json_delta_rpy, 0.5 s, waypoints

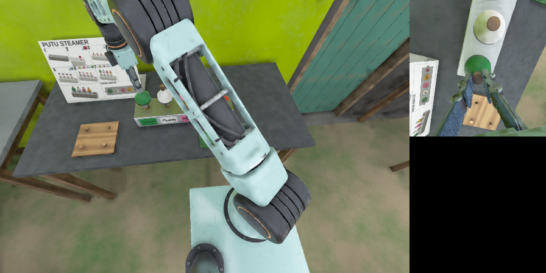R 538 368 1022, 0 0 -100, -85 -53 0, 20. Base. Head -5 60. Camera -14 130 1530, 49 -4 -87, -8 -100 0

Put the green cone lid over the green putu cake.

{"arm": {"position": {"x": 0.3, "y": 1.4, "z": -0.5}, "grip": 0.22}, "base": {"forward": 0.0, "left": -0.1, "turn_left": 0.0}, "head": {"pan": -0.1, "tilt": 0.0}}
